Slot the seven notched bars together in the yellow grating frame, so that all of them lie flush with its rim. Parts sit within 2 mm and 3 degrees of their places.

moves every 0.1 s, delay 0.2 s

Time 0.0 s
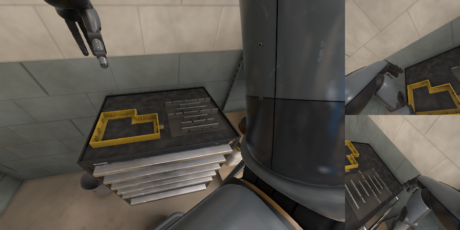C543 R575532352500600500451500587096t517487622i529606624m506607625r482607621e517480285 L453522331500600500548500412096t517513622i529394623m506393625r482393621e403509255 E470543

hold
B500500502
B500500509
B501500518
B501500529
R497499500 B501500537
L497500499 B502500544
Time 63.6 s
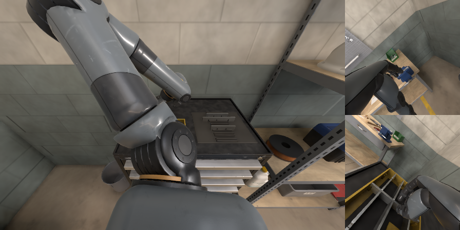C539 R476595360491600500400491497008t517535623i525561624m506558624r487542557e456496316 L388524250500600500599500489096t517513622i529394623m506393625r482393621e422511165 E415539

R560492504500528501500r500500505
R568498504500532501500r500500504
R574501501501536502500
R577501498501538501500r500500501
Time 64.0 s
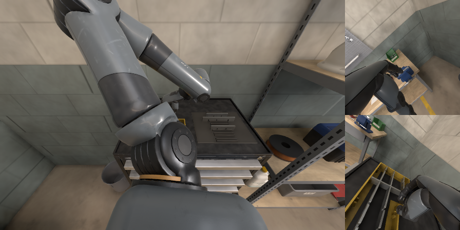C539 R498589362490599503406489531010t517534623i525561624m506560624r487540565e460496321 L388524250500600500599500489096t517513622i529394623m506393625r482393621e422511165 E415539

R576500494501539501500
R573500492502539500500
R567503490502537500500
R560505488501535500500
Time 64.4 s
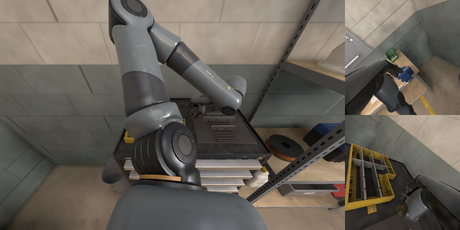C539 R530589360490599511437486576010t517534623i525561624m506560624r487540566e475502335 L388524250500600500599500489096t517513622i529394623m506393625r482393621e422511165 E415539

R551507488501531500500
R542509488501525499500
R530510491501518499500
R518510494501512499500
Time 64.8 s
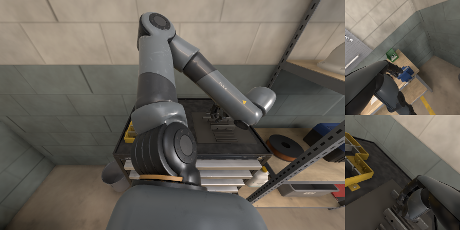C539 R554591355496599516480484597010t517534623i525561624m506560624r487540566e488508343 L388524250500600500599500489096t517513622i529394623m506393625r482393621e422511165 E415539

R508509497500506499500
R502506500500502499500
hold
R500501500
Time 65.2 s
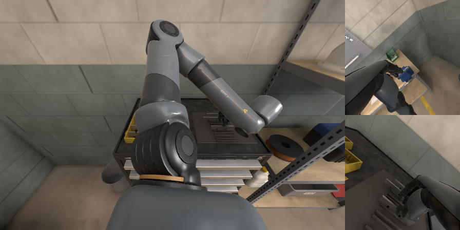C539 R561595353499599517495483598010t517534623i525561624m506560624r487540566e493512345 L388524250500600500599500489096t517513622i529394623m506393625r482393621e422511165 E415539

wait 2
R500501500
R500503499
R500505499500501500500
R499506499
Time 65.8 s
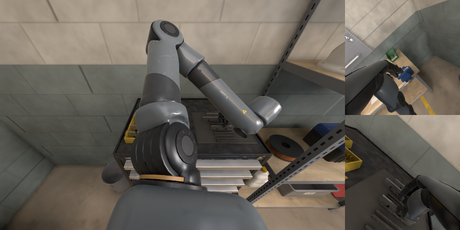C539 R561595353499599517495483598010t517534623i525561624m506560624r487540566e493512345 L388524250500600500599500489096t517513622i529394623m506393625r482393621e422511165 E415539

R499506500
R500506500
R500506500
R500505500
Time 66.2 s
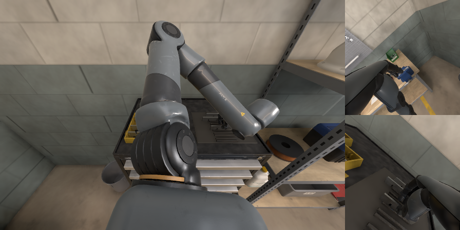C539 R561598353500599517496483598010t517534623i525561624m506560624r487540566e494512346 L388524250500600500599500489096t517513622i529394623m506393625r482393621e422511165 E415539

R501505500
hold
hold
hold
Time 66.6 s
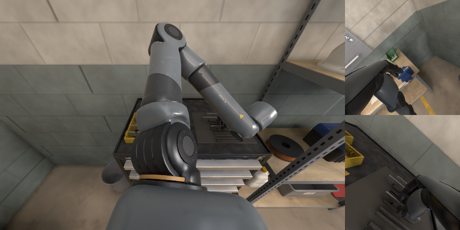C539 R561600353500598517496483598010t517534623i525561624m506560624r487540566e495513346 L388524250500600500599500489096t517513622i529394623m506393625r482393621e422511165 E415539

R499501500t500503500i500496500m500495500
R500502500
Rt500503501i500496500m500495500
Rt500503501i500495500m500495500
Rt500498500m500499500
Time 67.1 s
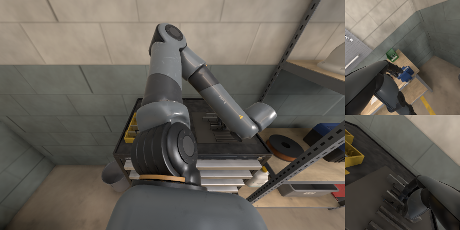C539 R561601353500598517496483598005t517536623i524558624m506557625r487540566e496514346 L388524250500600500599500489096t517513622i529394623m506393625r482393621e422511165 E415539

Rt500501500i500498500m500499500
Rt502516494i500494497m500493496r500500499
Rt504531487i499488494m500487493r500500497
Rt506538479i499483491m500483489
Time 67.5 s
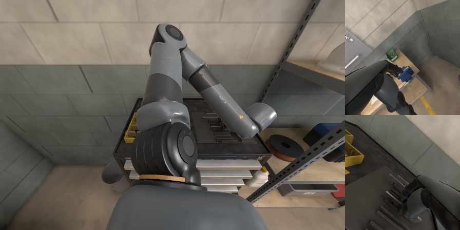C539 R561601353500598517496483598003t517535624i524555625m506554625r487540566e496514346 L388524250500600500599500489096t517513622i529394623m506393625r482393621e422511165 E415539

R500499500t506536481i499482492r500500497
R500495499m500482489r500500497
R499489500r500500497
R498483500500498500500i499482491r500500497
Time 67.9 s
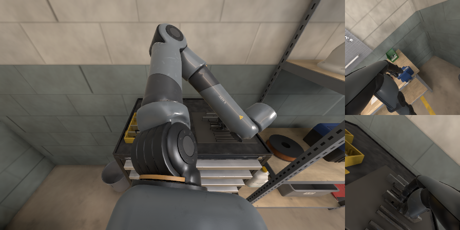C539 R561601353500599517496483598000t516539623i524555624m506554624r487540563e496514346 L388524250500600500599500489096t517513622i529394623m506393625r482393621e422511165 E415539

R495478500500496500500
R485475500500488500500m500483490r500501497
R473476501500479500500
R461481501499469500500
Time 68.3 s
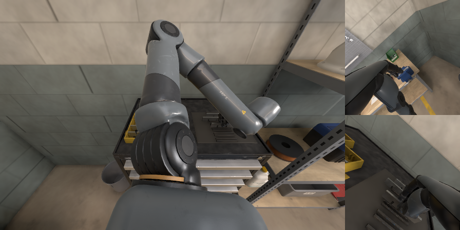C539 R560595353499599517493483598000t516539623i524555624m506553624r487540560e493511345 L388524250500600500599500489096t517513622i529394623m506393625r482393621e422511165 E415539

R450487501499462500500r500501499
R441493499499457500500
R434497497498454500500
R430499494498453500500
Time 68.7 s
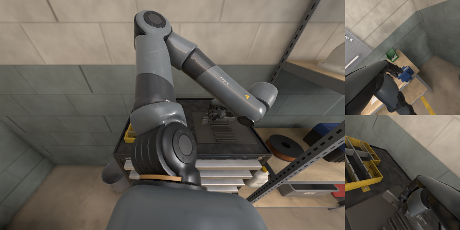C539 R544587354493599514453484587000t516539623i524555624m506554624r487541557e484507341 L388524250500600500599500489096t517513622i529394623m506393625r482393621e422511165 E415539

R430500492499454500500e471477466
R435501491500458500500e475478464
R443502491500464500500
R457505493499474500500
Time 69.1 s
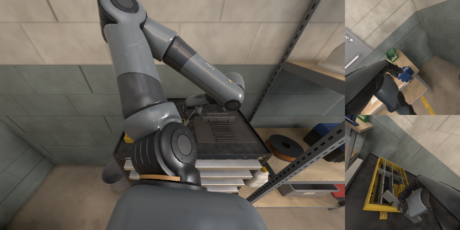C539 R515586351488599505408487538000t516539623i524555624m506554624r487542557e470499330 L388524250500600500599500489096t517513622i529394623m506393625r482393621e422511165 E415539

R471507496499483501500
R486508498500491501500
R496507499
R500506499
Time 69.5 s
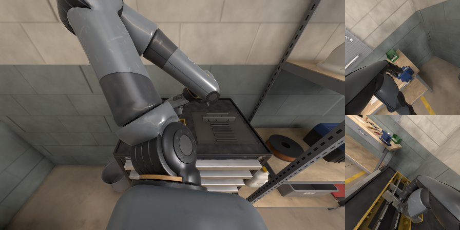C539 R496588348488599500401488499000t516539623i524555624m506554624r487542557e463494320 L388524250500600500599500489096t517513622i529394623m506393625r482393621e422511165 E415539

R500504500
hold
R500500500
hold
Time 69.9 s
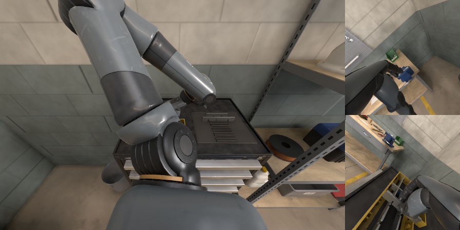C539 R495591348487599500401487496000t516539623i524555624m506554624r487542557e463494321 L388524250500600500599500489096t517513622i529394623m506393625r482393621e422511165 E415539

hold
hold
R499502500502498498500e500496495
R499504500504496495500e511484486
R499504500504497496500e517481486
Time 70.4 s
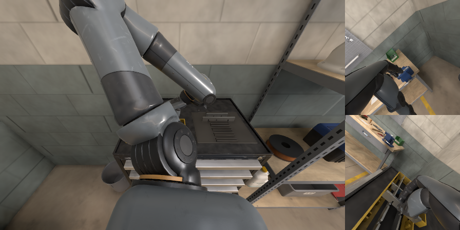C539 R495591348487599500401487496000t516539623i524555624m506554624r487542557e463494321 L388524250500600500599500489096t517513622i529394623m506393625r482393621e422511165 E415539

R500504500e515488493
R500504499e518490496
R499502498e541476485
R500501498499500500500e565469477
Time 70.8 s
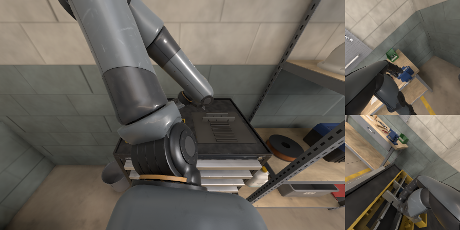C539 R495593349492600504401492492000t516539623i524555624m506554624r487542557e469489317 L388524250500600500599500489096t517513622i529394623m506393625r482393621e422511165 E415539

R502501498498500500500e549483487
R502502500496500500500e514499503
R500504501496500499500e495506510
R498505501e492506509
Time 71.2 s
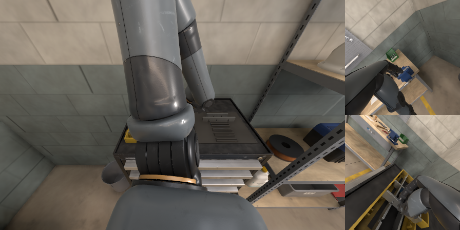C539 R494594348492600502401492492000t516539623i524555624m506553624r487542557e488480311 L388524250500600500599500489096t517513622i529394623m506393625r482393621e421511165 E415539

R498505499e493505507
R501505499e496505506
R501505499e498504506
R500505499e498504506
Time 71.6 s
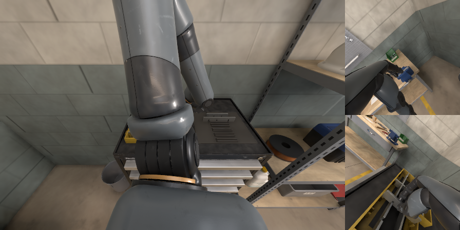C539 R495597348493600499401493493000t517539623i524555624m506553624r487542557e487482314 L388524250500600500599500489096t517513622i529394623m506393625r482393621e422511165 E415539

R499505499e497504506
R500505499e498504505
R500505499e498504505
R500505499e498504505
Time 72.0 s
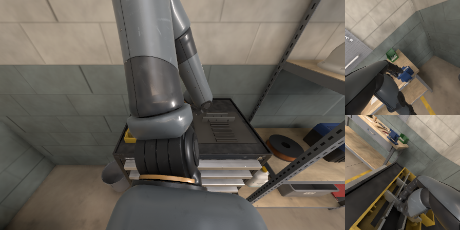C539 R494599348492600499401492493000t517539623i524555624m506553624r487542557e486484317 L388524250500600500599500489096t517513622i529394623m506393625r482393621e422511165 E415539

R500504499e499503504
Re499502502
hold
hold
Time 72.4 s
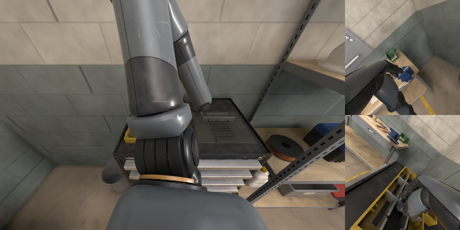C539 R494601349492600499401492493000t517539623i524555624m506553624r487542557e485485319 L388524250500600500599500489096t517513622i529394623m506393625r482393621e422511165 E415539

Rt505532483r500501499
Rt502517494i499491497m500492496r500501500
R500500500t500499500i500501500m500499500r500499500e494503503
Rm500501500r500499501e493503503
Rt500499500i500501500m500501500
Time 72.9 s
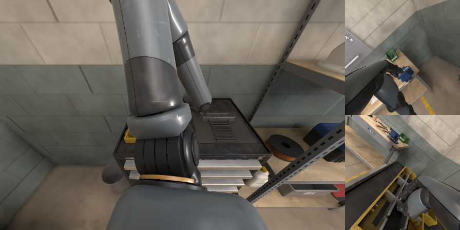C539 R494601349492600499401492493000t516539623i524555624m506553624r486543556e485485319 L388524250500600500599500489096t517513622i529394623m506393625r482393621e422511165 E415539

Rt500499500i500502500m500502500
Rt500498500i500503500m500503500
Rt500497499i500504499m500503499
Ri500503500
